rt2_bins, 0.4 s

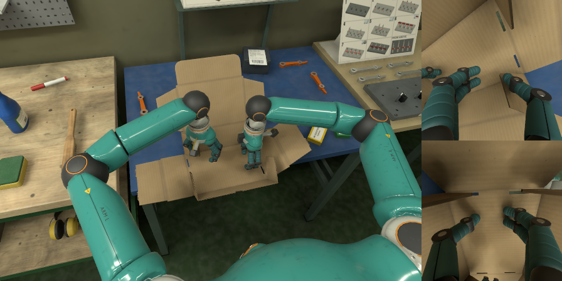R 496 -79 869, 0 0 -100, -100 -3 0, 40, tips 0 -29 145, 12 28 147, -12 28 147. L 515 68 911, 4 -11 -99, 51 86 -7, 39, tips 0 28 145, 12 -28 146, -12 -27 147. Base. Camera 24 181 1608, 60 -17 -78, -23 -97 3

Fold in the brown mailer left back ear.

0 128 128 128 128 128 128 171 128 129 128 128 128 128 128 128 128 152 106 110 135 125 176 179 128 128 128 128 128 128 128 128 128 128 128 128
